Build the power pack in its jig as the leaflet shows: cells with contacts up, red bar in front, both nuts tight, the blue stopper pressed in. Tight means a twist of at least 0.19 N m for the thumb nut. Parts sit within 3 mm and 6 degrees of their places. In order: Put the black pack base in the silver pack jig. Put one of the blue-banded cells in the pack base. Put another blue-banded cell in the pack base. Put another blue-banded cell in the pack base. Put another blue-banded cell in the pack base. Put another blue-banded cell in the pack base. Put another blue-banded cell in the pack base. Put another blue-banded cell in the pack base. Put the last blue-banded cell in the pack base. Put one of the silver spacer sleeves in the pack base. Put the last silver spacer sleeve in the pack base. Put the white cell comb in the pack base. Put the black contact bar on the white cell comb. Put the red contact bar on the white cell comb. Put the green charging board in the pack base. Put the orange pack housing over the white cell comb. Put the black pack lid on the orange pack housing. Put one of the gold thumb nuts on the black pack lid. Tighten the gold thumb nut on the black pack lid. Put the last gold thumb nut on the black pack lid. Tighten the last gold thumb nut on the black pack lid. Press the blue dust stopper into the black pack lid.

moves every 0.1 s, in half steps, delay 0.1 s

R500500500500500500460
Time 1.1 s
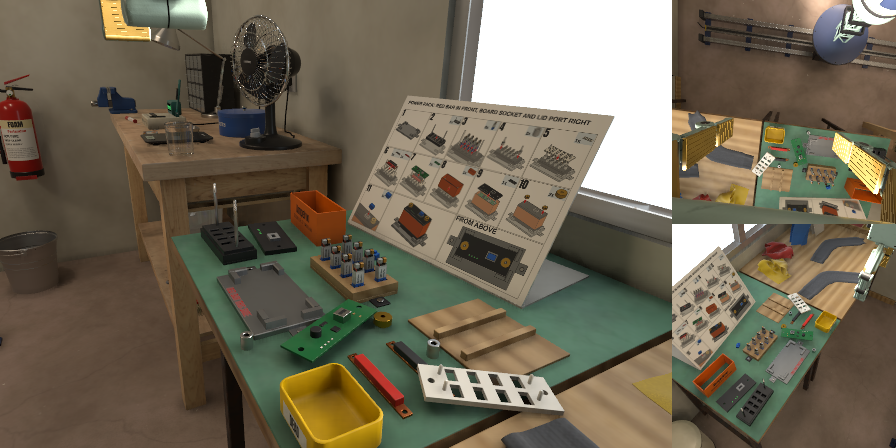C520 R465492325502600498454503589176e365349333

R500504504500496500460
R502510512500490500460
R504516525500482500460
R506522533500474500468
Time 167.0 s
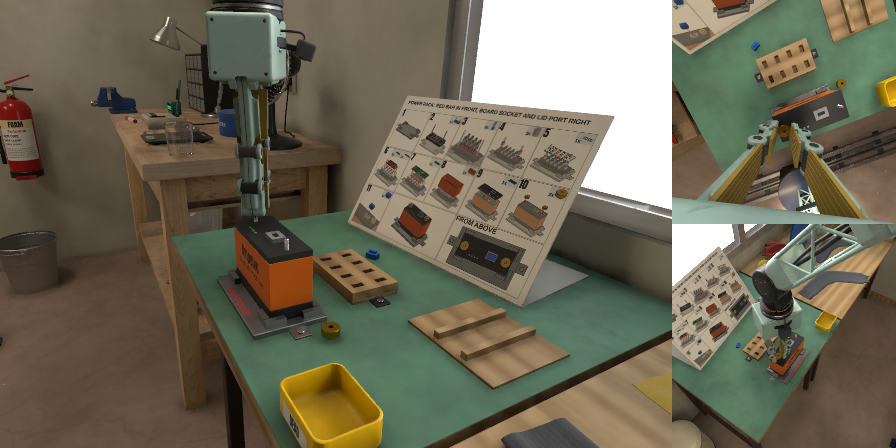C520 R469542405499600503495503400023e390374379

R500502500
R500504500
R499506498
R499506498
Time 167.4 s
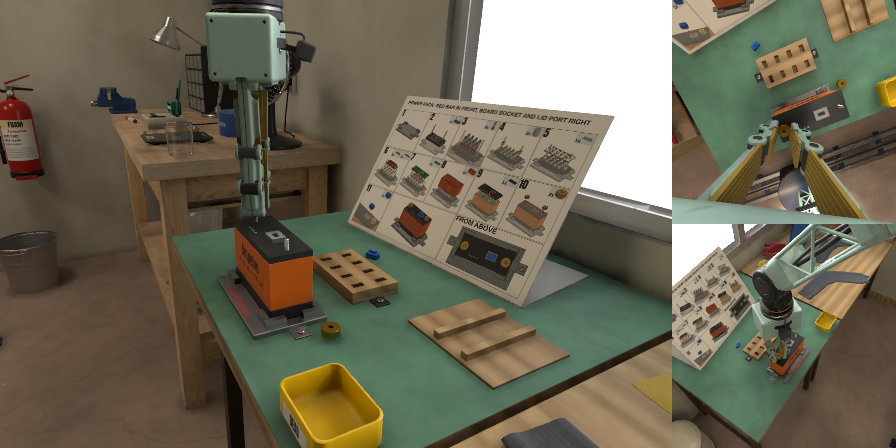C520 R469542405499600503495503400023e390374380

R500506500
hold
hold
hold
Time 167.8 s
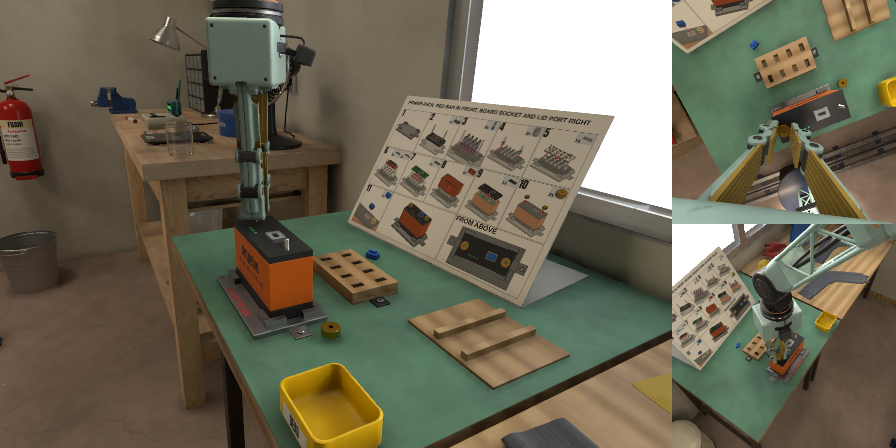C520 R469543404499600503495503400023e391375380

R500502500
R501504502
R501506502
R500508500
hold
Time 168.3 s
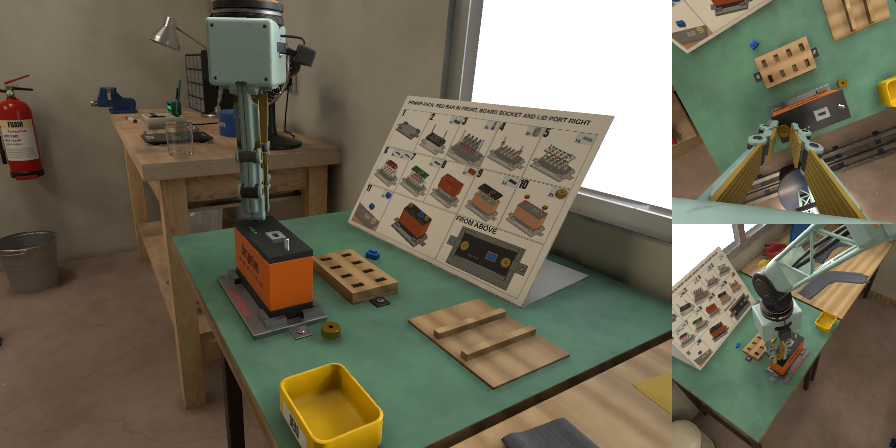C520 R469543404499600503495503400023e391375380

hold
R501508502500512500500
R501508502500526500500
R500508500500542500500
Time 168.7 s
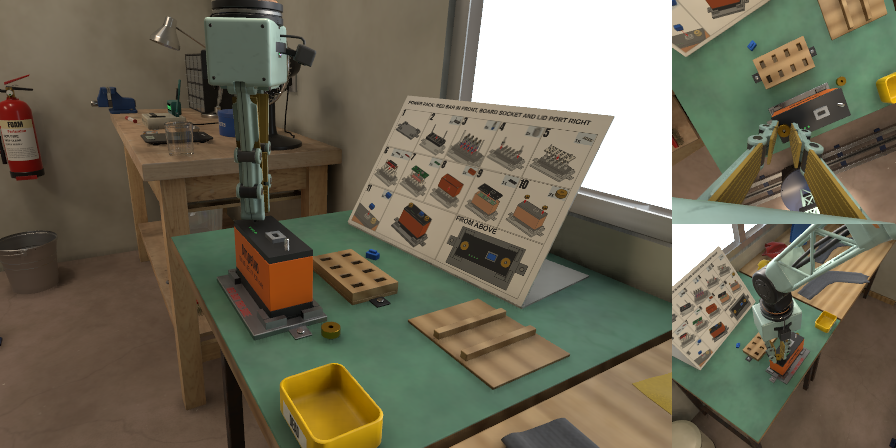C520 R469543404500600503489503401023e391375380

R500508500500554500500
R500508500500566500500
R500508500500572500500
R500508500500574500500
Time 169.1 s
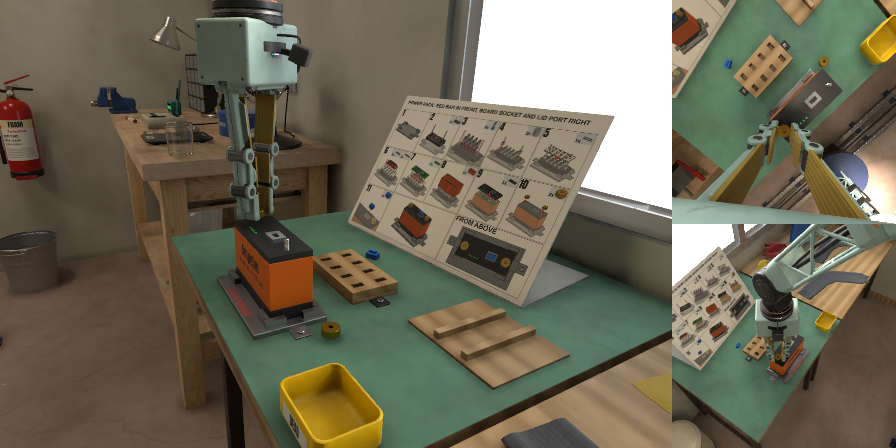C520 R468543405501600503449503414023e391375380

R500508500500576500500
R500508500500576500500
R500508500500576500500
R500508500500576500500
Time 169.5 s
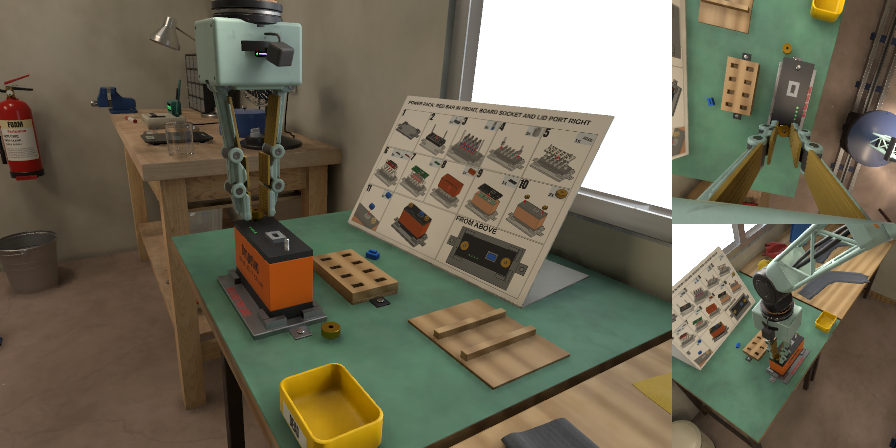C520 R467543405502600502412503453023e391375380

R500508500500576500500
R500508500500576500500
R500508500500576500500
R500508500500576500500
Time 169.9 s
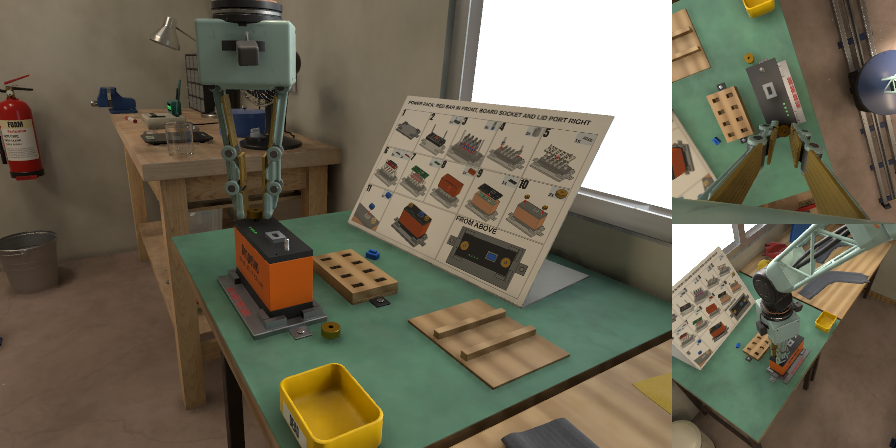C520 R467543406503600501400503507023e391375380

R500508500500576500500
R500508500500574500500
R500506500500574500500
R500506500500570500500
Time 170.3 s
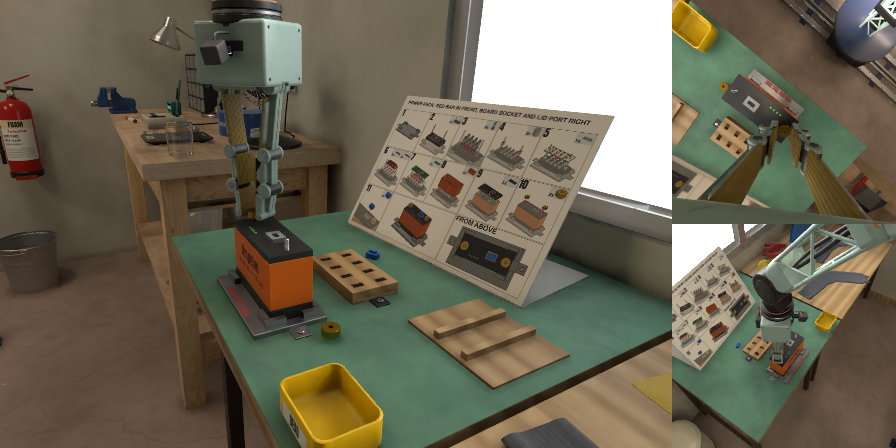C520 R467543407503600499419503558023e391375380

R500508500500562500500
R500506500500548500500
R500506500500536500500
R500506500500520500500
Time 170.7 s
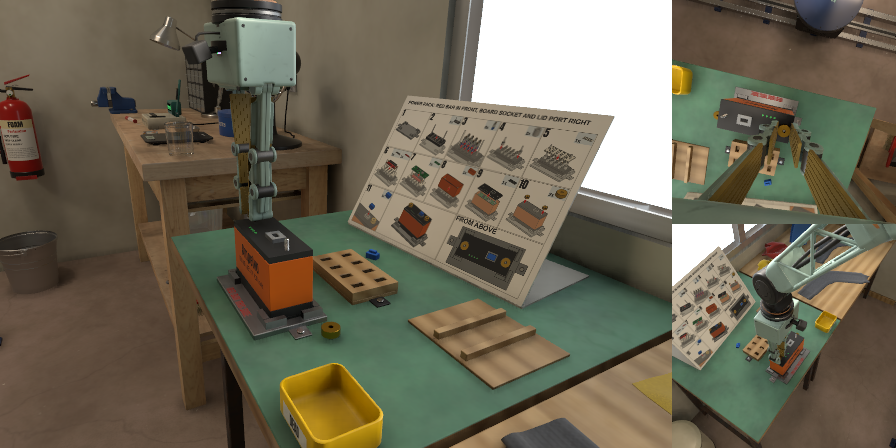C520 R467544407502600498449503586023e391375380

hold
hold
R500508500500514500500
R500508500500528500500
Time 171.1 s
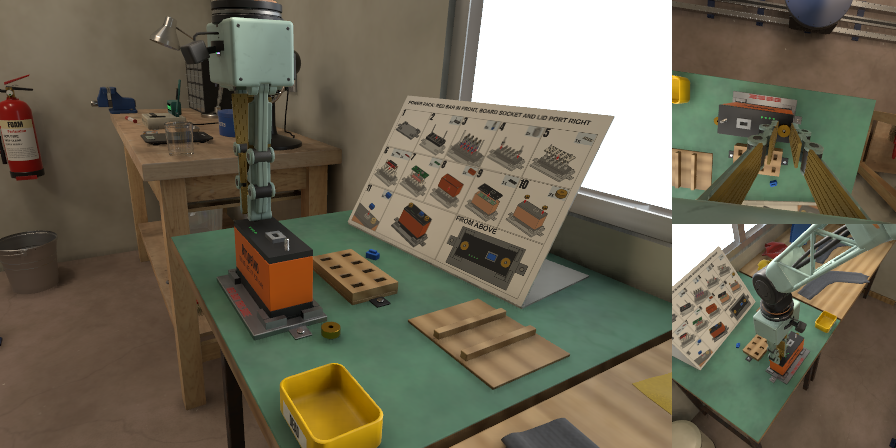C520 R467544407502600498455503589023e391375380

R500508500500542500500
R500508500500556500500
R500508500500568500500
R500508500500574500500
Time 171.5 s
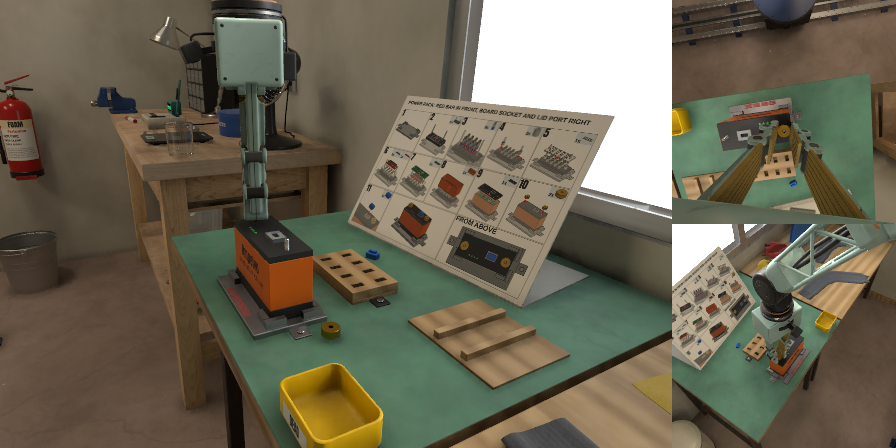C520 R468544408501600497488503599023e391375380

R500508500500576500500
R500508500500576500500
R500508500500576500500
R502506499500576500500
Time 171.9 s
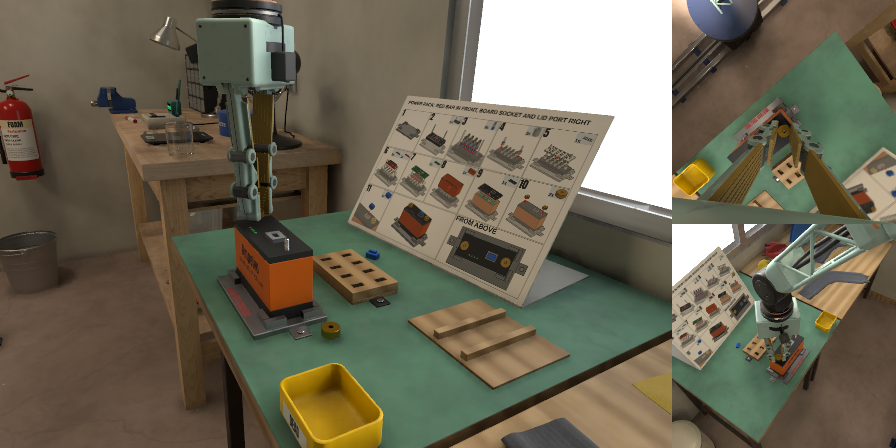C520 R469544408499600497542503591023e391375380

R502506499500578500500
R502508499500578500500
R500506500500578500500
R500506500500576500500
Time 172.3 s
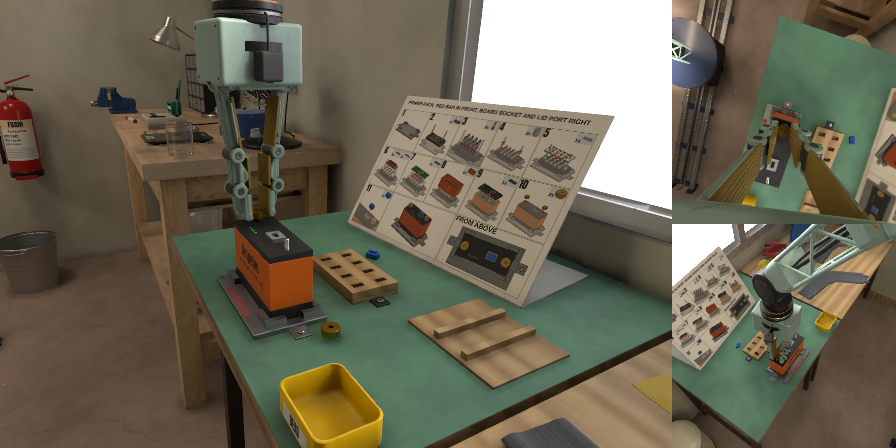C520 R469544407498600498584503554023e391375380

R500506500500570500500
R500506500500562500500
R499506498500550500500
R499506498500536500500
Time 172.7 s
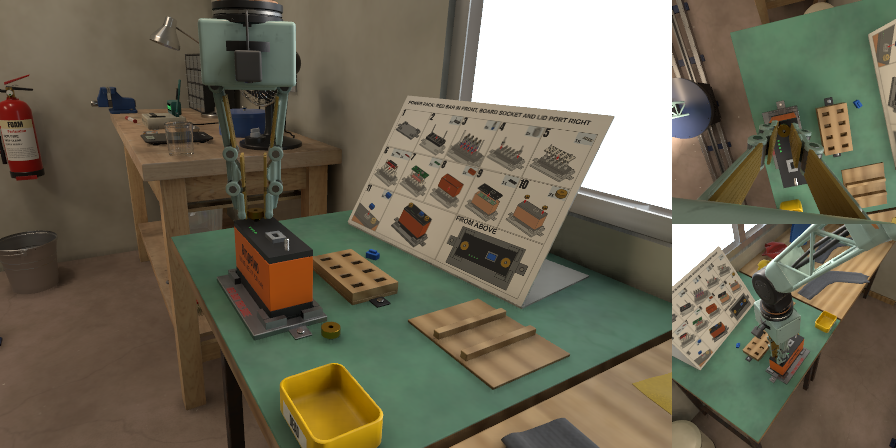C520 R470544407497600499600503508023e391375380

R499506498500520500500
hold
hold
R500506500500512500500
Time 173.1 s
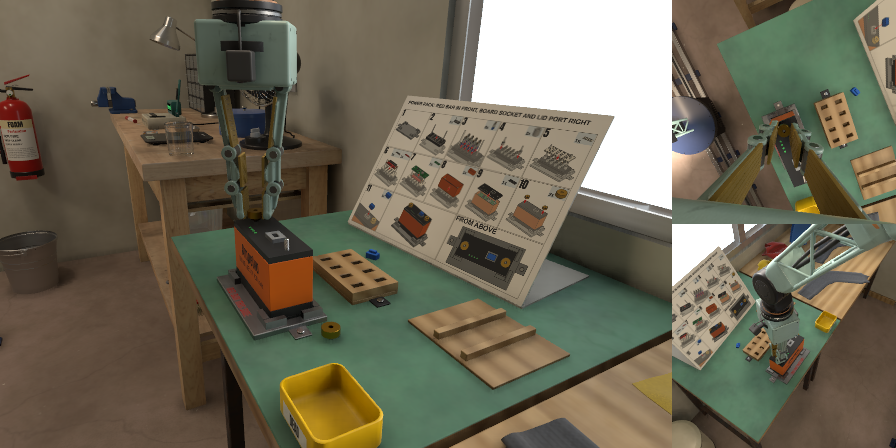C520 R470544406497600499600503495023e391375380

R500506500500526500500
R499506498500542500500
R499506498500556500500
R499506498500568500500
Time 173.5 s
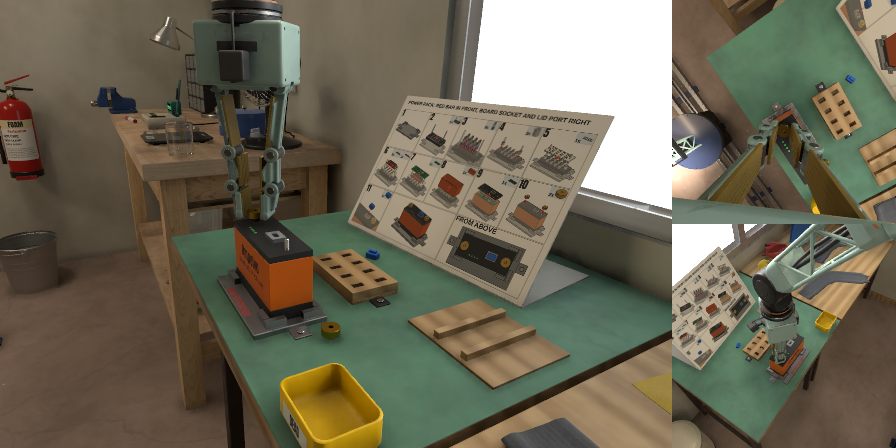C520 R470544406497600500596503473023e391375380

R500506500500572500500
R500506500500570500500
R502506499500564500500
R502506499500550500500
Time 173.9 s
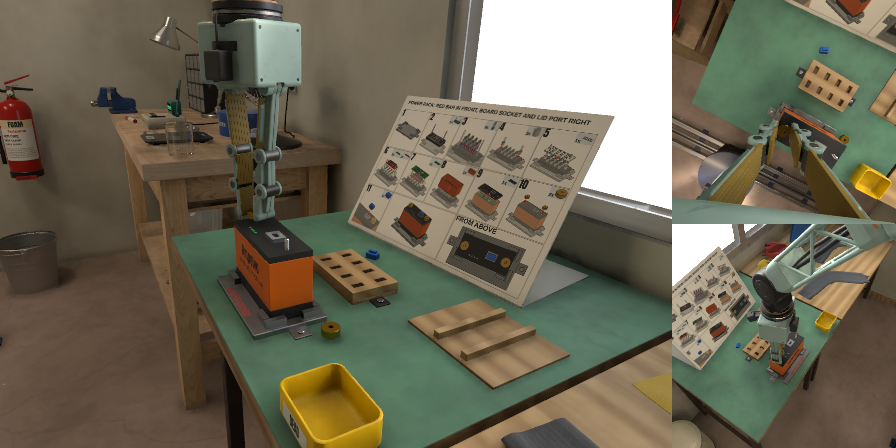C520 R470544405497600502571503429023e391375380

R502506499500534500500
R502506499500518500500
hold
R502506499500502500500
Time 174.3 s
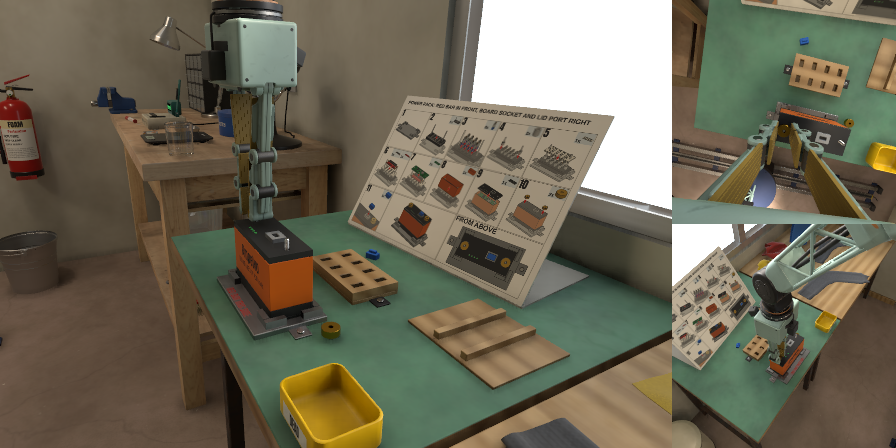C520 R470544405498600502554503416023e391375380

hold
hold
R502504499
R502500499500500500514
R502500499500500500510
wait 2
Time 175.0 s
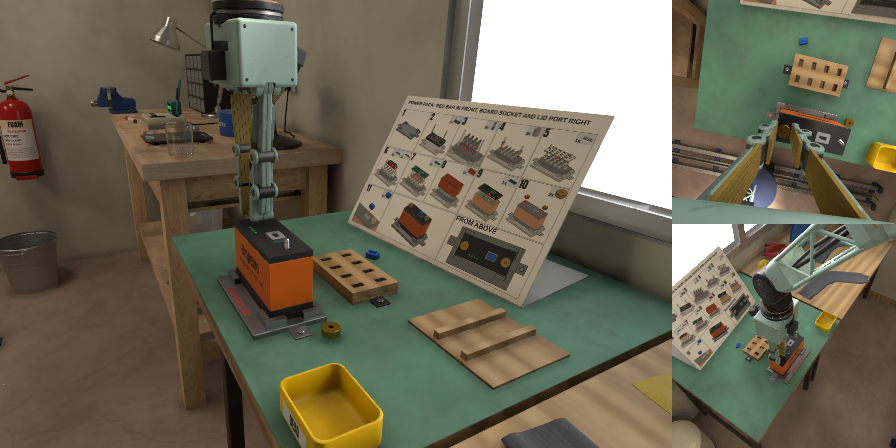C520 R470544405498600502554503416031e391375380

hold
hold
R498500501500488500500
R498500501500472500500
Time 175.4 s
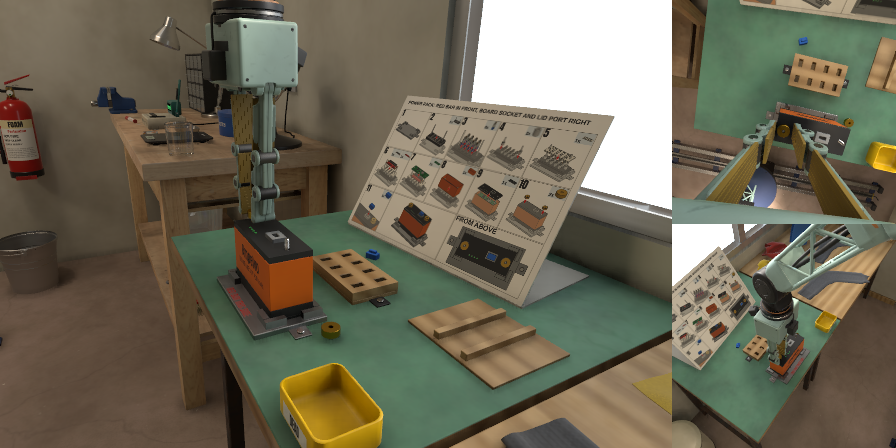C520 R470544405498600502554503416034e391375380

R500500500500454500500
R500500500500442500500
R500500500500430500500
R500500500500422500500
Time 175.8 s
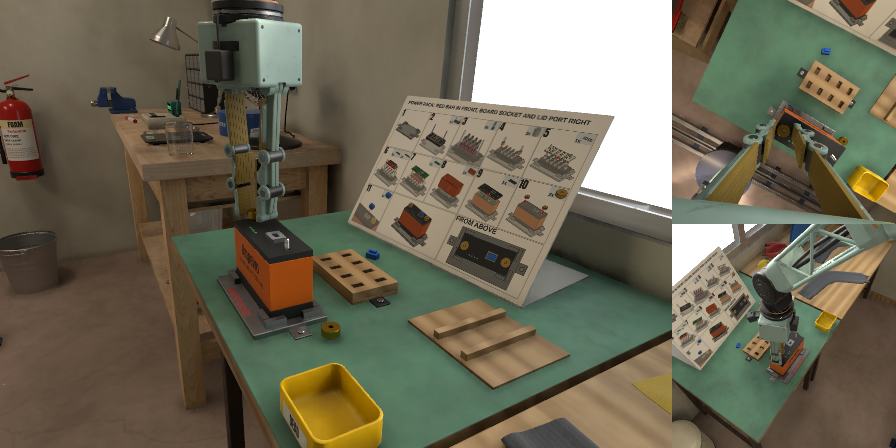C520 R470544405497600501581503441034e391375380

R500500500500418500500
R500500500500418500500
R500500500500418500500
R500500500500418500500
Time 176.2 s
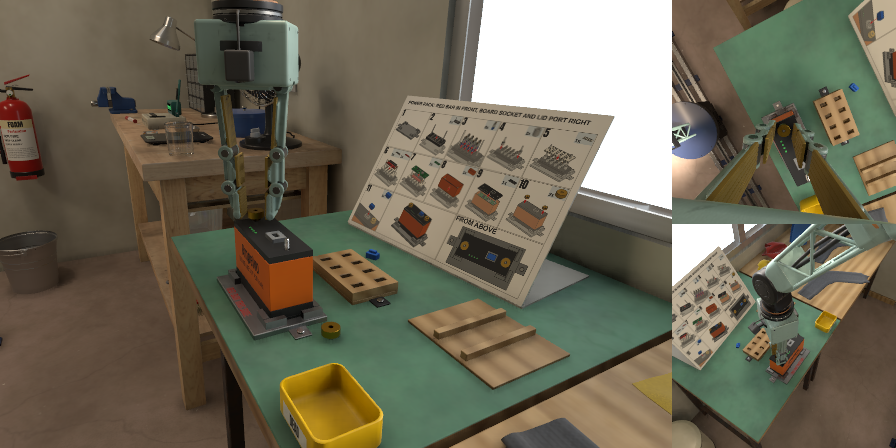C520 R470544406497600499600503498034e391375380

R500500500500418500500
R500500500500420500500
R500500500500420500500
R500502500500418500500
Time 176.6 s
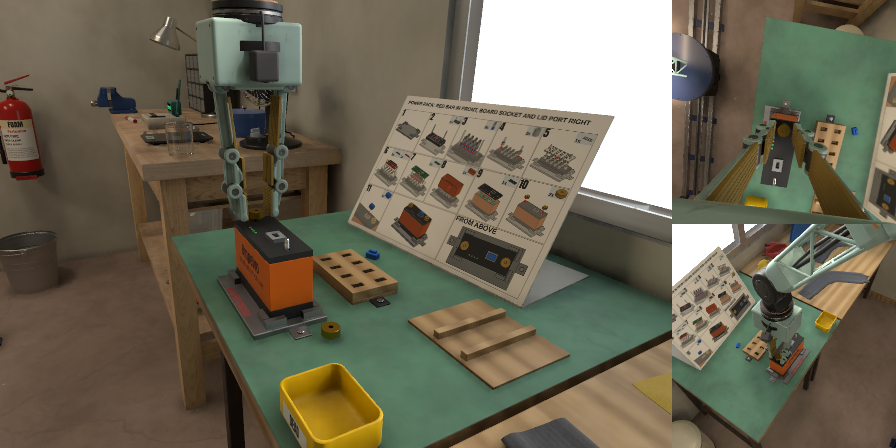C520 R470544407498600498584503555034e391375380

R500502500500418500500
R500500500500420500500
R500500500500420500500
R499500498500418500500
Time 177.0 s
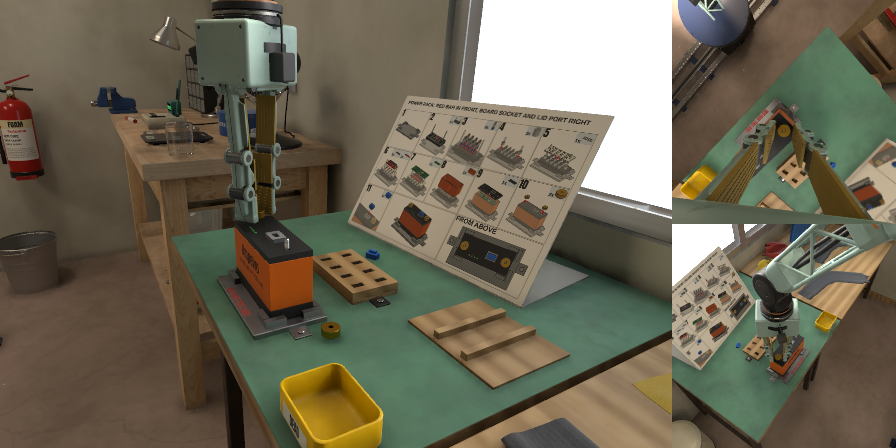C520 R469544408500600497537503593034e391375380

R499500498500418500500
R498500501500420500500
R498500501500420500500
R500500500500420500500
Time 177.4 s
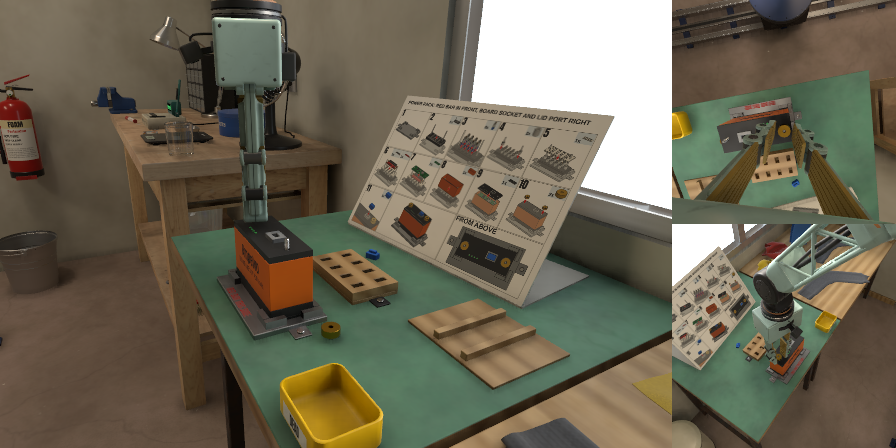C520 R467544408502600497478503597034e391375380

R500498500500418500500
R500500500500418500500
R500502500500420500500
R502500499500420500500
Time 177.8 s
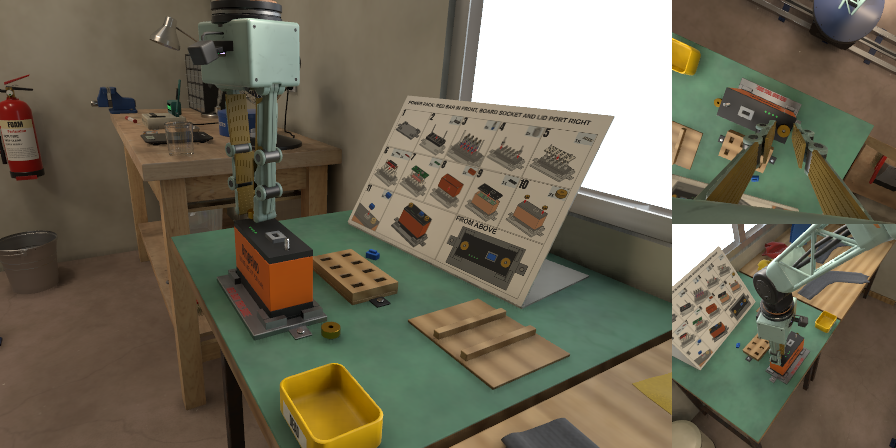C520 R467544407503600499426503567034e391375380

R502500499500418500500
R500500500500418500500
R500500500500420500500
R500500500499420498500
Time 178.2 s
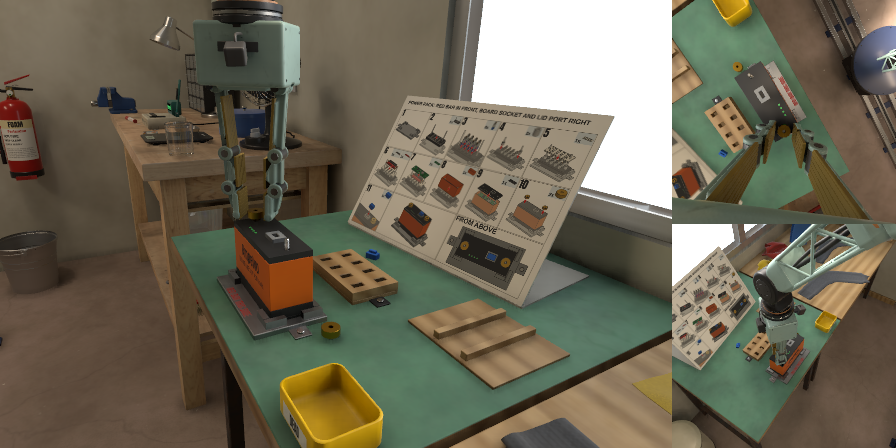C520 R467544406503600501401503513034e391375379

R500500500499418498500
R500500500500418500500
R500500500500420500500
R500500500500420500500
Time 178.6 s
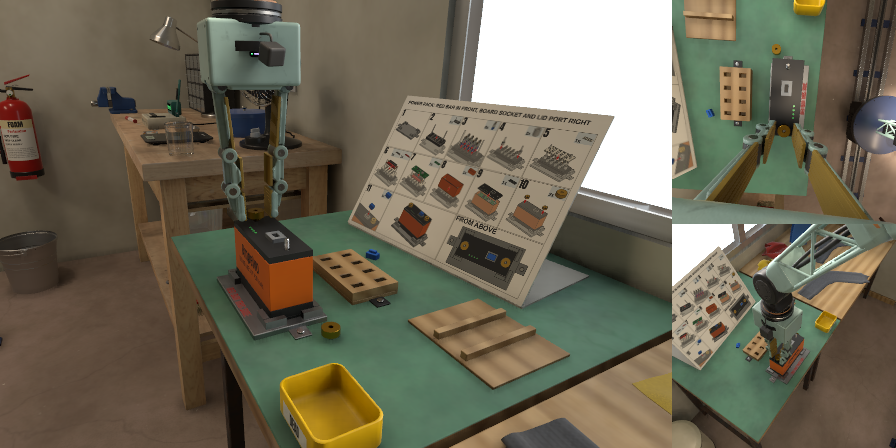C520 R467544405503600502411503454034e391375380

R498500501500418500500
R500500500500418500500
R500502500500418500500
R500500500500424500500
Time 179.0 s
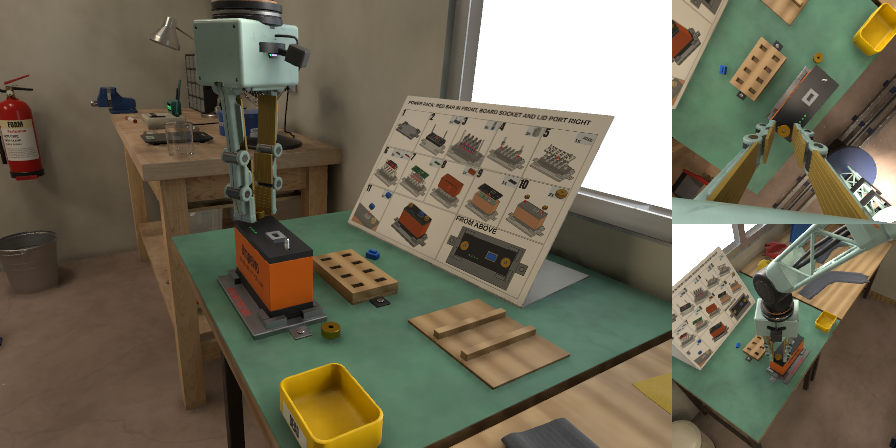C520 R468544404501600503454503411034e391375380

R500500500500434500500
R500500500500448500500
R500500500500460500500
R500500500500478500500
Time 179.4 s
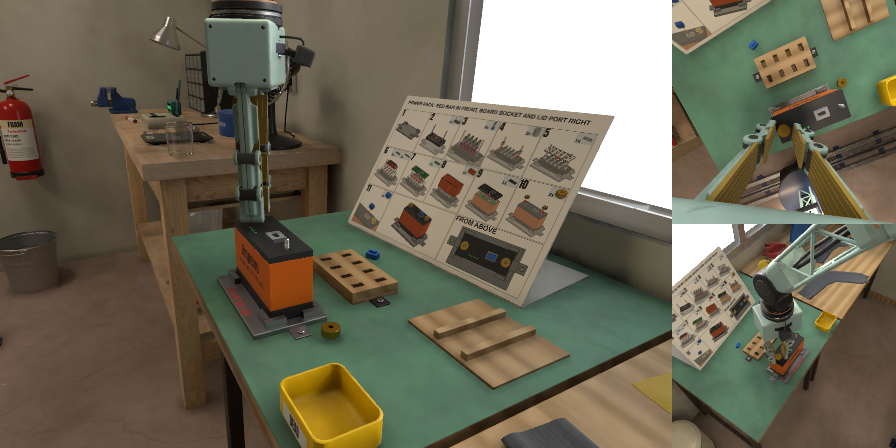C520 R469544404500600503498503400034e391375380

hold
R500500500500500500500
hold
R500500500500500500485
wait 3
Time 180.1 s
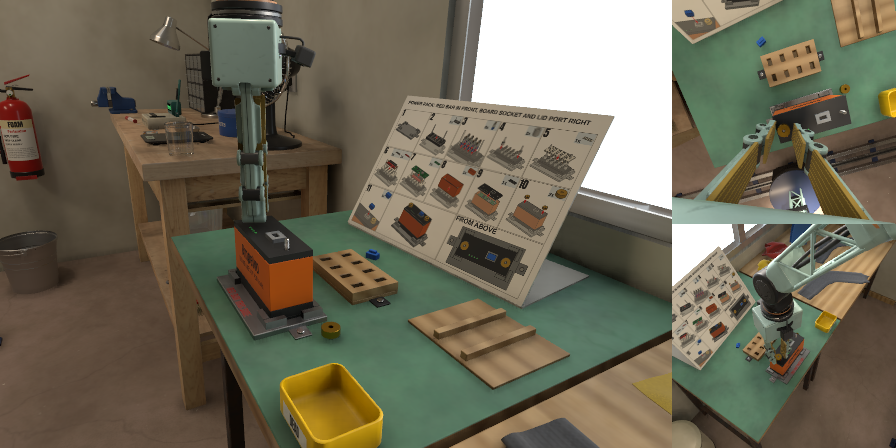C520 R469544404499600503504503400034e391375380

hold
hold
R500500500500500500493
R500500500500500500504
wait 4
R500500500500514500500
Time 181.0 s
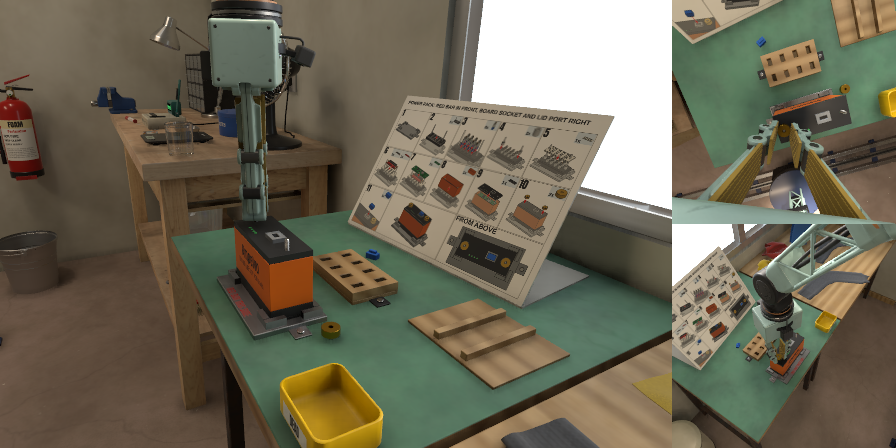C520 R469544404499600503504503400024e391375380

R500500500500528500500
R500500500500544500500
R500500500500556500500
R500500500500568500500
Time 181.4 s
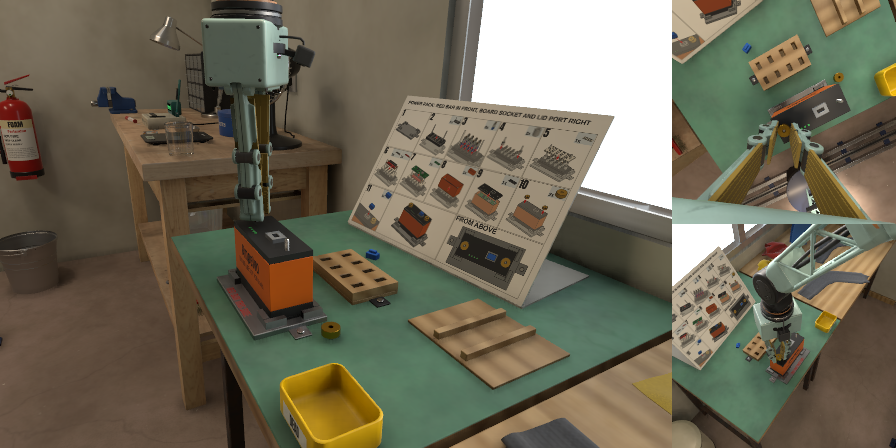C520 R468544404500600503480503402024e391375380

R500500500500574500500
R500500500500578500500
R500498500500578500500
R500498500500578500500
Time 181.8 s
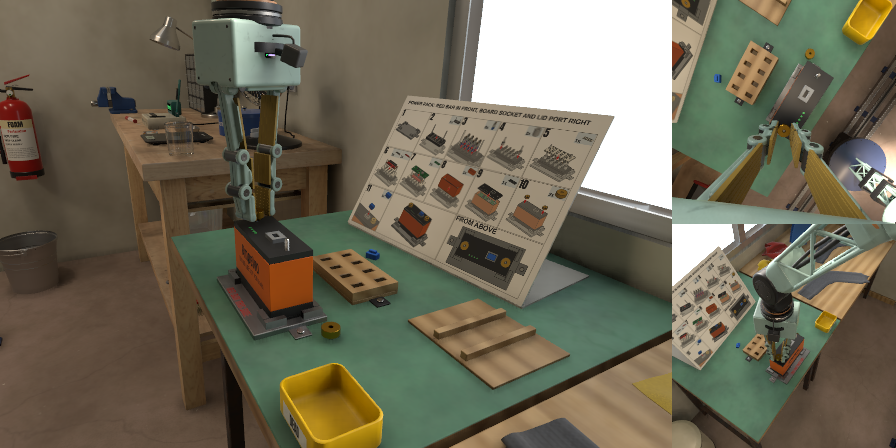C520 R467544405502600503431503428024e391375380

R500498500500576500500
R500498500500572500500
R500498500500564500500
R500498500500550500500
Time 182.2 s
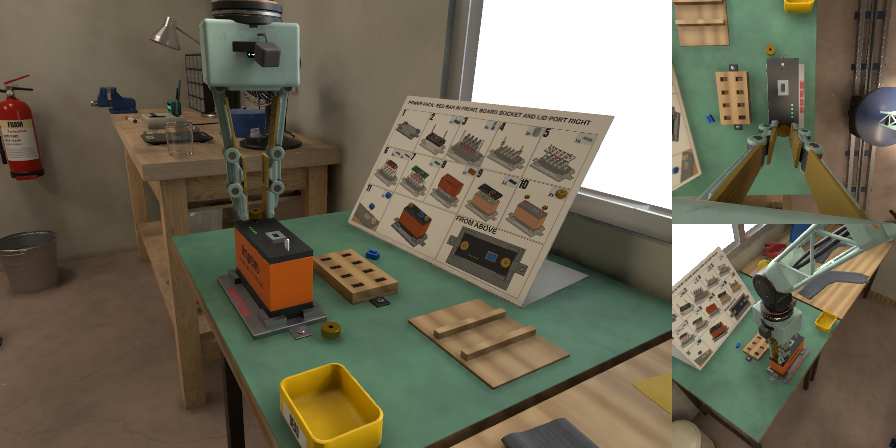C520 R467544405503600501403503474024e391375380

R500500500500534500500
R500500500500518500500
hold
hold
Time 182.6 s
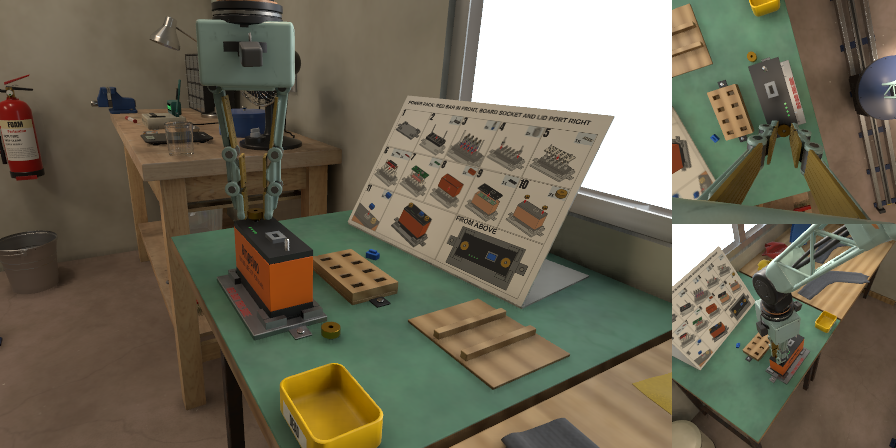C520 R467544406503600501400503496024e391375380

R500500500500512500500
R500500500500524500500
R500500500500538500500
R500500500500550500500
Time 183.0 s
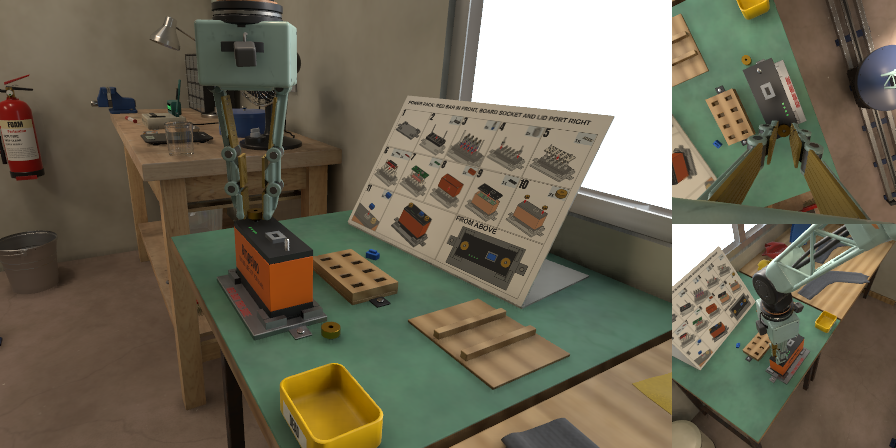C520 R467544406503600500400503508024e391375380

R500500500500560500500
R500500500500566500500
R500498500500570500500
R500498500500570500500
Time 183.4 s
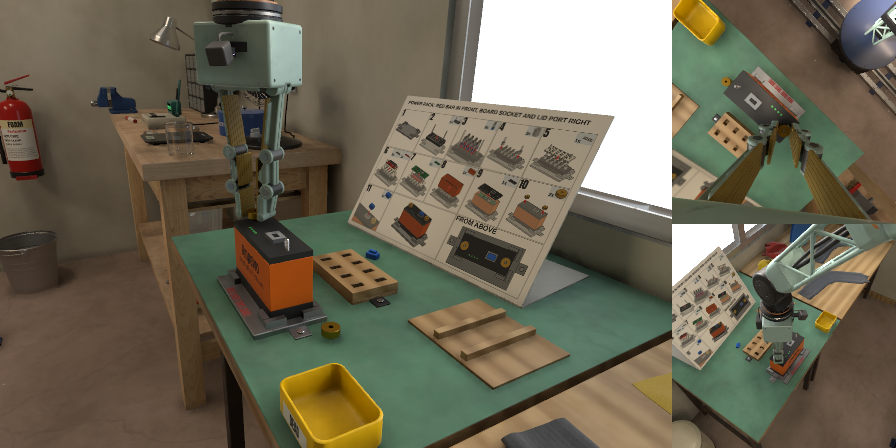C520 R467544407503600499414503551024e391375380

R500498500500568500500
R500498500500568500500
R500498500500564500500
R501498502500556500500
